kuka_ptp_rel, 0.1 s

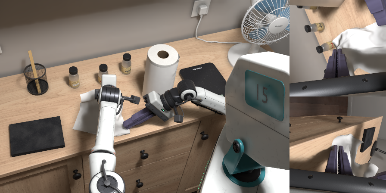R joints -8 42 7 131 -123 66 -98, 460 -234 859, 64 44 -63, 54 32 78, 4. L joints 90 -12 -90 57 -96 46 -83, 563 -274 950, 33 -62 -71, -31 64 -71, 2. Torso joints 306. Camera 176 516 1962, 19 -62 -76, -92 -39 9

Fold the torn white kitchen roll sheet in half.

R: PTP_REL {A1 -0.06, A2 0.01, A3 0.06, A4 -0.02, A5 0.06, A6 -0.04, A7 -0.05}
R: GRIP(7.4)
L: PTP_REL {A1 -0.02, A2 -0.57, A3 0.11, A4 -0.85, A5 0.19, A6 0.07, A7 -0.41}
L: GRIP(0.3)
